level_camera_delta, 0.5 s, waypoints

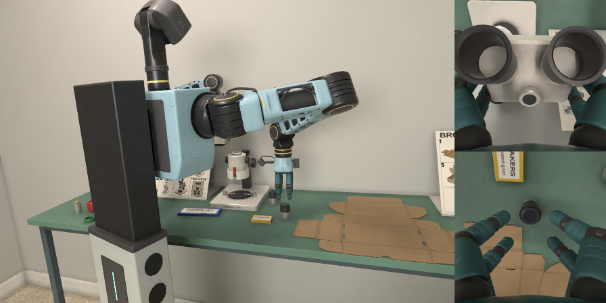R 178 387 1085, 0 100 0, 25 0 97, 44, tips 19 -30 131, 19 30 131, -19 30 131, -19 -30 131. L -55 205 1318, -1 100 0, -94 -1 34, 94, tips 18 54 131, 19 -56 132, -19 -56 132, -19 54 131. Base. Camera 1262, -1 20 98, 100 7 0

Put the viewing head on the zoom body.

R501500499t500500500i500500500m500500500r500500500 L579506479500500499485t500473500i500541498m500542498r500459497 B500500500
